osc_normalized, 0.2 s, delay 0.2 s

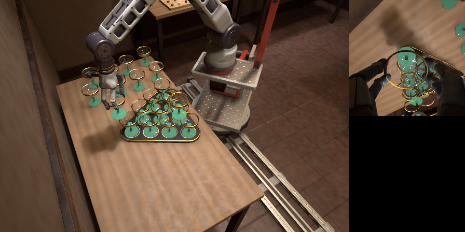R 816 -310 229, 0 0 -100, -95 -30 0, 72, tips 18 -46 146, 18 41 147, -18 42 147, -18 -44 146. Base. Camera 1377 217 927, -61 -28 -75, -39 92 -2

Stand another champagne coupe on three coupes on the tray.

[-0.144, 0.235, -0.003, 0.005, -0.002, 0.036, 0.09, 0.000, 0.000, 0.000, 0.000, 0.000, 0.000, 0.000, 0.000, 0.000, 0.000, 0.000, 0.000, 0.000, 0.000, 0.000]
